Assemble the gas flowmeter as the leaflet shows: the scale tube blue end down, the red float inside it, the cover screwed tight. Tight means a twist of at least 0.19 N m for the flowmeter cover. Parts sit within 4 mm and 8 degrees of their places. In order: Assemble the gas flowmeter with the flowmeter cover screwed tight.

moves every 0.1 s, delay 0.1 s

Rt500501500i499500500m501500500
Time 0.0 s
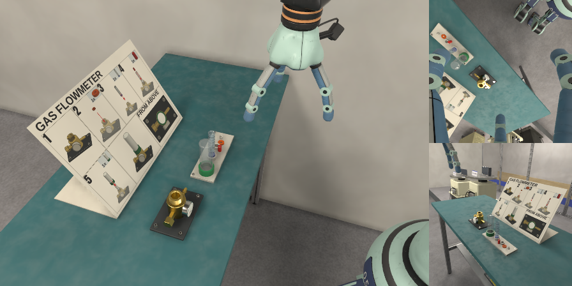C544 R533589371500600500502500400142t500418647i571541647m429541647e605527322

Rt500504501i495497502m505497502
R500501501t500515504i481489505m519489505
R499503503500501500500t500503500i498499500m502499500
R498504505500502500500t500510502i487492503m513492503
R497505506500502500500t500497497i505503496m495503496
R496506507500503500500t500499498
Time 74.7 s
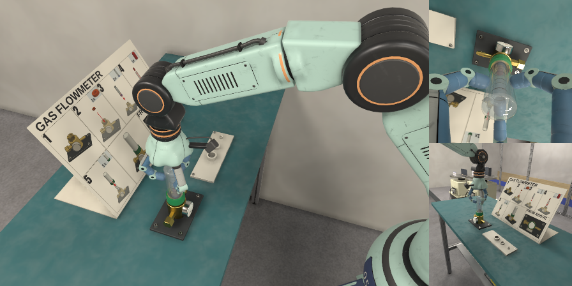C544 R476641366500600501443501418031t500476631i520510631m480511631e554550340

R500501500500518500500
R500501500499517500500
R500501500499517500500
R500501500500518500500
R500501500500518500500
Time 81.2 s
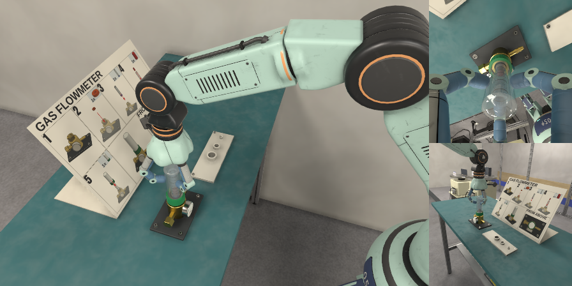C544 R476641366499600500599501517031t500476631i520510631m480511631e555550341

R499501500500518500500
R500501500500516500500
R500501500500510500500
hold
hold
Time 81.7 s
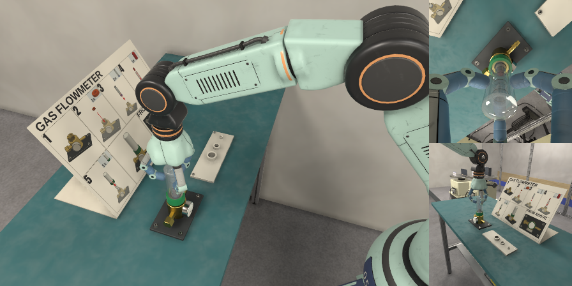C544 R476641366499600500600501491031t500476631i520510631m480511631e555550341

Rt500505498i494496497m506495497
R499500500t500502499i498499499m502498499
Rt500499500i501500500m499500500
hold
R499500500500500499500t500497500i502501500m498501500
R499500500500499499500t500495500i504502500m496502500
R500500500500491500500t500494500i506504500m494504500
R500500500500482500500t500496501
R500500500500473500500i503502501m497502501
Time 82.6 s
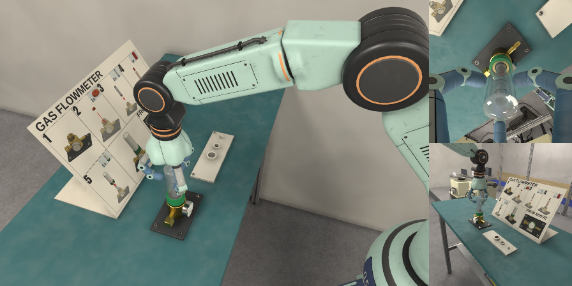C544 R476641366499600500600501497041t500470632i525513632m475513632e555550341

R500500500500465500500m499501501
R500500500500457500500
R501500500500452500500
R500500500500450500500
R500500500500452500500
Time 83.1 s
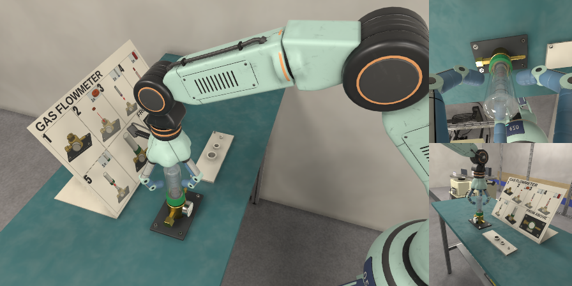C544 R476641366500600500578500563048t500468633i528515633m472516633e555550341

R500500500500451500500
R500500500500451500500
R500500500500451500500
R500500500500450500500
R500500500500451500500
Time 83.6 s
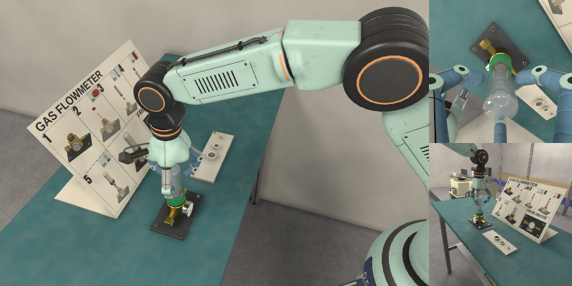C544 R476641366500600500496500600048t500468633i528515633m472516633e554550341

R500500500500452500500
R500500500500451500500
R500500500500450500500
R500500500500450500500
R500500500500451500500
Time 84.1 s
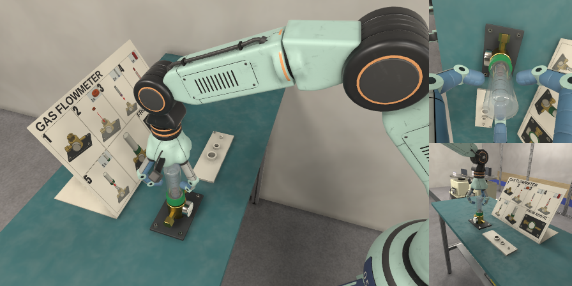C544 R476641366500600500417500556048t500468633i528515633m472516633e554550341

R500500500500451500500
R500500500500451500500
R500500500501450500500
R500500500501450500500
R500500499500452500500
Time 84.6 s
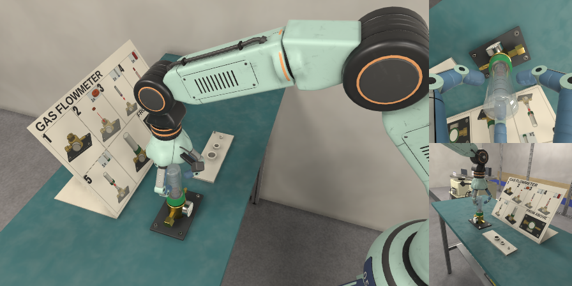C544 R476641366500600500406500466048t500468633i528515633m472516633e555550341

R500501500500452500500
R500501500500451500500
R500500500500451500500
R500500500500451500500
R500500500500450500500
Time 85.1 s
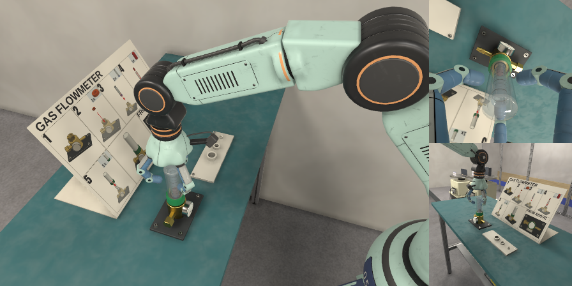C544 R476641366500600500471500404048t500468633i528515633m472516633e554550341

R500500500501450500500
R500499500501452500500
R500499500500455500500
R500500500500460500500
R500501500500468500500
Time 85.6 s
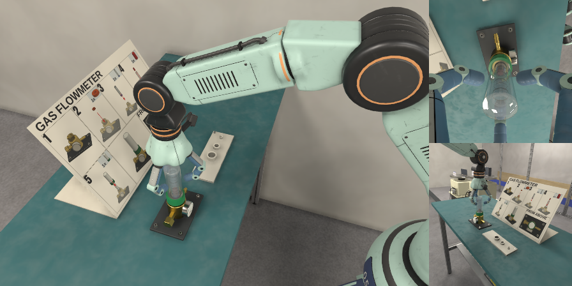C544 R476641366500600500558500418048t500468633i528515633m472516633e554550341

R500500500500478500500
R500500500500488500500
hold
hold
Rt500504500i495498500m505498500
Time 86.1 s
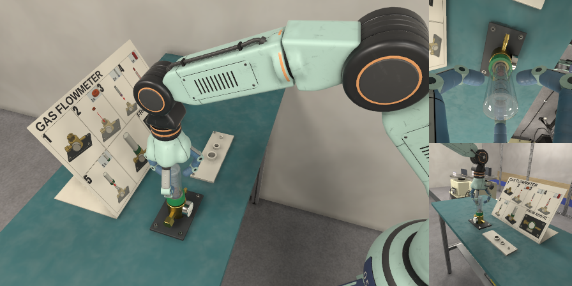C544 R476641366500600500583500445048t500468633i528515633m472516633e554550341

hold
Ri495498500m505498500
Rt500506500i495498500m504497500
Rt500506500i495497500m504497500
Ri495497500m504497500
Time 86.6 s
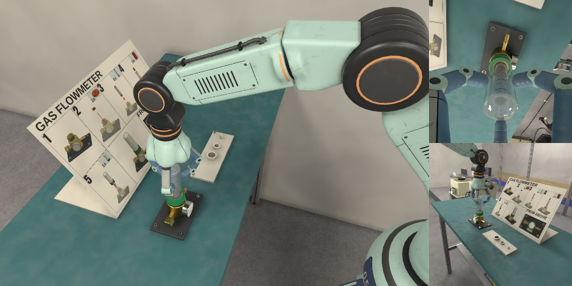C544 R476641366500600500583500444035t500474633i522513633m478513633e554550341

Rt500499499i499499499m501500499
Rt500501498i496498497m503498497
R500500500t500503498i494496496m506497496
Rt500505498i492495495m507496496
hold
Ri493496496
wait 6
R500499500500507500500
R500499500500515500500
